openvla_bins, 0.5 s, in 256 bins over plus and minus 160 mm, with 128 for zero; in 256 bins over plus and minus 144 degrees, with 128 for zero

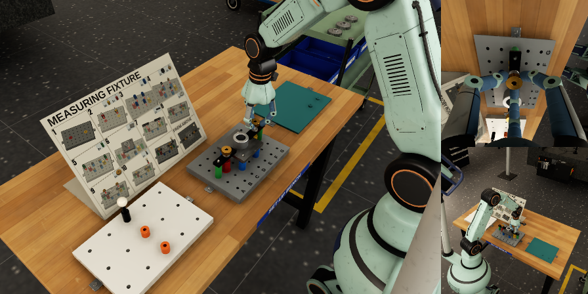R 105 -76 1050, -1 73 68, 43 62 -66, 23, tips 0 -20 146, 17 9 146, -17 9 146. Base. Camera 1619, 1 -73 -69

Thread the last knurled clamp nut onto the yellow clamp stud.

128 134 133 128 128 128 15 128 128 128 128 128 128 128 128 128 128 128 128
